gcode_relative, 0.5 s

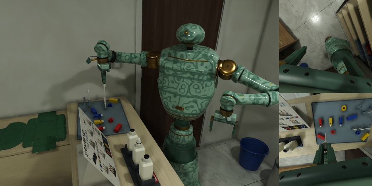R 359 -449 1204, 0 0 -100, -65 -76 0, 11. L 270 282 992, 0 0 -100, 0 -100 0, 110. Base. Camera 1371 265 1694, -82 -38 -42, -43 91 1

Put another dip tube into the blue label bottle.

T1 G91 G1 X59.4 Y102.6 Z-0.1 A0.0 B0.1 C2.7 S0.5
